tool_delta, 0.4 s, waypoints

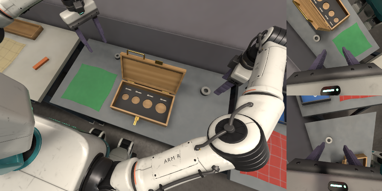R 342 539 261, 0 100 0, -58 0 -81, 80. L -224 493 451, 14 98 -14, -74 1 -67, 70. Base. Camera 725, -1 93 36, 100 1 0

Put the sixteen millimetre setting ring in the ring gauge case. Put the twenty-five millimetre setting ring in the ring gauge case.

R490479548500500500500 L457460562513510451500 B500500500
